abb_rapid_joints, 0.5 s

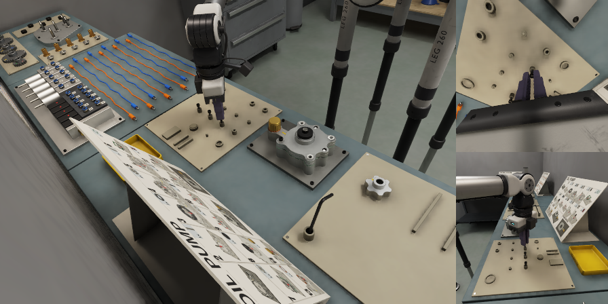R joints 66 92 -92 116 -88 88 -100, 673 -58 44, -1 0 -100, 50 87 0, 9. Torso joints 577. Base. Camera 923 521 527, -28 -65 -71, -85 51 -13
MoveAbsJ [65.8,92.3,-91.9,116.4,-88.4,87.5,-99.7], vmax, fine, tool0;
g_MoveTo 8.5;
Set_torso [576.7];
Set_base [0.0,0.0,0.0];

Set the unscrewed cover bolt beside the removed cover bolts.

MoveAbsJ [65.7,92.0,-92.5,116.4,-88.9,87.3,-99.6], vmax, fine, tool0;
g_MoveTo 7.0;
